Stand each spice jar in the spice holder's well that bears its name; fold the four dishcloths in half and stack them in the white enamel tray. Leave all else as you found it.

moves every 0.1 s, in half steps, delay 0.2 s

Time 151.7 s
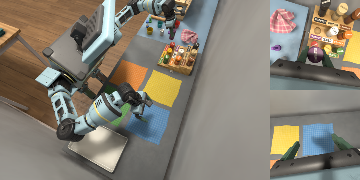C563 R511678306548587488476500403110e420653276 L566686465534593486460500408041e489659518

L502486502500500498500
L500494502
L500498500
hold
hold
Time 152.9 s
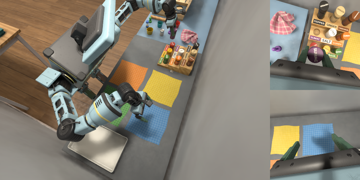C563 R510678306548587488476500403110e420653276 L567684464535593486460501408041e488651516

L568518469500490500500
L570522467500490500500
L561528471500490498500
L551536476498492498500
L531548487
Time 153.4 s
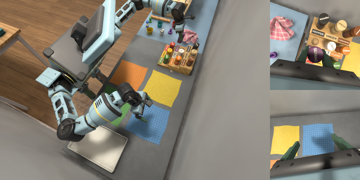C563 R510678306548587488476500403110e420653276 L585690456535593489468501405041e500641499

L514556497
L504548500
L500534500
L498518500
hold
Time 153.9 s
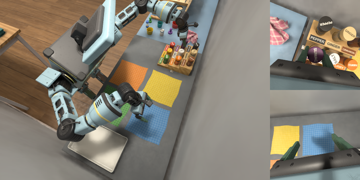C563 R511678306548587488476500403110e420653276 L591702454536593489471500404041e504645495

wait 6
L500500500
L500504500
L500506500
L500508500
L500508500
